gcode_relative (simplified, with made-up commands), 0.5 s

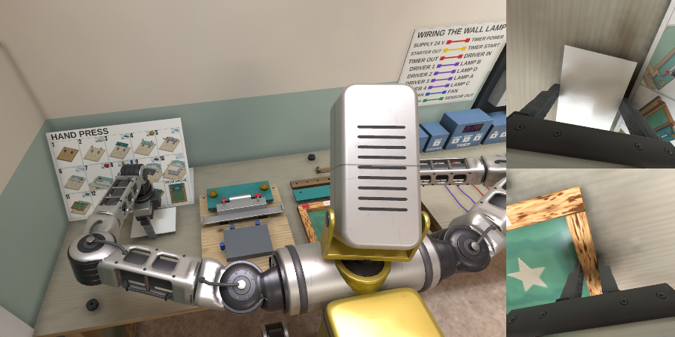R 310 -243 19, 0 -1 -100, 0 -100 1, 25. L 436 472 27, 0 -1 -100, 100 0 0, 99. Base. Camera -217 229 814, 72 -10 -68, -17 -99 -3

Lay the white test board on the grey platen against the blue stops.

T1 G91 G1 X-4.1 Y36.1 Z63.6 A0.0 B0.0 C0.0 S13.7
T2 G91 G1 X-50.2 Y-47.4 Z46.7 A0.0 B0.0 C0.0 S88.8
